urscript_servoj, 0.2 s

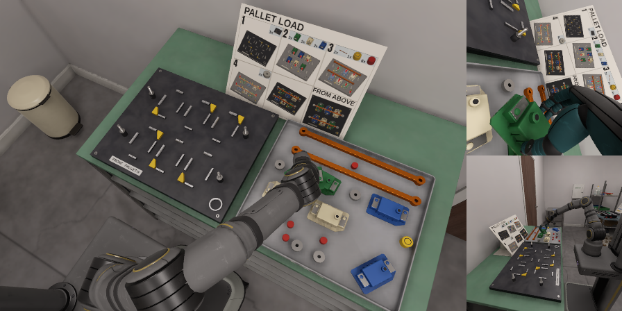R joints 76 35 49 97 4 28 -76, 507 -249 110, 13 -26 -96, 89 45 0, 41, tips 14 7 105, 20 60 106, 5 61 105. Torso joints 543. Base. Camera 164 -274 869, 36 26 -90, 47 -88 -7
servoj([1.3233, 0.6063, 0.8487, 1.6970, 0.0768, 0.4919, -1.3225])
rq_move(126)
set_thumb([0.014, 0.007, 0.105])
set_index([0.020, 0.060, 0.106])
set_middle([0.005, 0.061, 0.105])
set_torso([0.543])
set_base([0.000, 0.000, 0.0000])

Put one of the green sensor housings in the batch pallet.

servoj([1.2930, 0.5456, 0.9471, 1.8019, 0.0987, 0.4795, -1.3438])
rq_move(173)
set_thumb([0.015, 0.025, 0.103])
set_index([0.019, 0.050, 0.103])
set_middle([0.006, 0.053, 0.103])
set_base([0.000, 0.000, -0.0001])
